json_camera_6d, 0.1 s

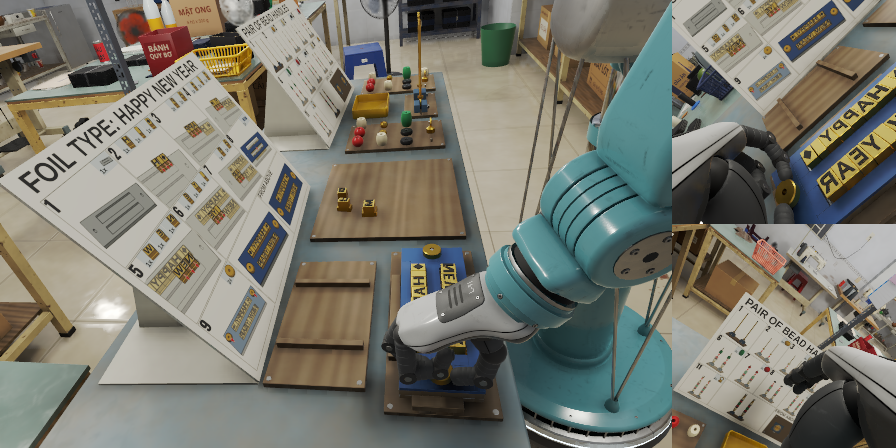R 86 -501 813, 13 82 56, -92 -12 38, 96, tips 15 -12 123, 21 106 124, 4 106 125. L 101 150 404, 13 82 56, 98 -4 -17, 7, tips 11 -31 106, 25 -62 108, 6 -44 71. Base. Camera 379, -13 -82 -56
{"right": {"position": [0.086, -0.501, 0.813], "rotation": [-0.380, 0.564, -0.733, -0.916, -0.121, 0.383], "gripper": 0.096, "thumb": [0.015, -0.012, 0.123], "index": [0.021, 0.106, 0.124], "middle": [0.004, 0.106, 0.125]}, "left": {"position": [0.101, 0.150, 0.404], "rotation": [0.115, -0.575, 0.810, 0.985, -0.040, -0.169], "gripper": 0.007, "thumb": [0.011, -0.031, 0.106], "index": [0.025, -0.062, 0.108], "middle": [0.006, -0.044, 0.071]}, "base": [0.000, 0.000, 0.000]}

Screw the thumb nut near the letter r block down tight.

{"right": {"position": [0.085, -0.501, 0.813], "rotation": [-0.380, 0.565, -0.733, -0.916, -0.121, 0.383], "gripper": 0.096, "thumb": [0.015, -0.012, 0.123], "index": [0.021, 0.106, 0.124], "middle": [0.004, 0.106, 0.125]}, "left": {"position": [0.100, 0.151, 0.404], "rotation": [0.116, -0.575, 0.810, 0.985, -0.040, -0.169], "gripper": 0.000, "thumb": [0.008, -0.036, 0.105], "index": [0.027, -0.057, 0.107], "middle": [0.006, -0.044, 0.071]}, "base": [0.000, 0.000, 0.000]}
